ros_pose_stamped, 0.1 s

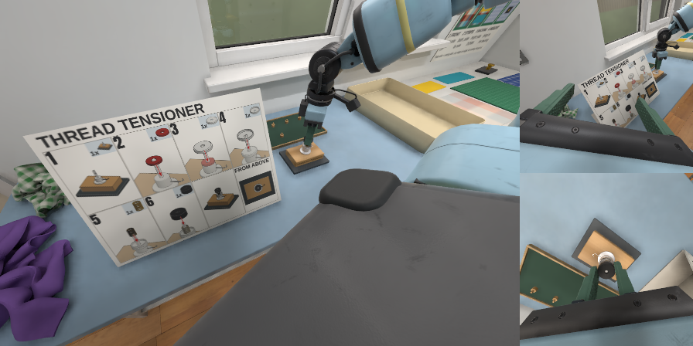R 424 -460 854, -1 0 -100, -49 87 1, 29. L 422 147 1109, 59 -76 -28, -79 -47 -38, 110. Base. Head -42 50. Camera 203 -52 1200, 48 -43 -76, -67 -74 0
right_pose: {position: {x: 0.4242, y: -0.4600, z: 0.8535}, orientation: {x: 0.253, y: -0.967, z: -0.002, w: 0.003}}
right_gripper: {position: 0.0288}
left_pose: {position: {x: 0.4217, y: 0.1468, z: 1.1087}, orientation: {x: 0.630, y: -0.492, z: 0.582, w: 0.150}}
left_gripper: {position: 0.1100}
base: {forward: 0.0000, left: 0.0000, turn_left: 0.000}
head: {pan: -0.734, tilt: 0.871}

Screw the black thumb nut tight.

right_pose: {position: {x: 0.4235, y: -0.4607, z: 0.8525}, orientation: {x: 0.253, y: -0.967, z: -0.002, w: 0.003}}
right_gripper: {position: 0.0428}
left_pose: {position: {x: 0.4216, y: 0.1468, z: 1.1087}, orientation: {x: 0.630, y: -0.493, z: 0.582, w: 0.150}}
head: {pan: -0.732, tilt: 0.872}
